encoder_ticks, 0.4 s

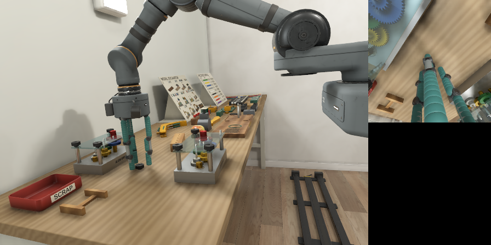R joints -3 -2 53 84 -13 50 0, 649 47 824, 0 0 -100, -15 -99 0, 44. Torso joints 744. Base. Camera 268 638 1062, 35 -92 -19, -94 -34 -8
2012,2027,2650,3005,1900,2620,2053,44,744,0,0,2048

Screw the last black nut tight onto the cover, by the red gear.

2012,2028,2661,3009,1906,2601,2058,44,744,0,0,2048
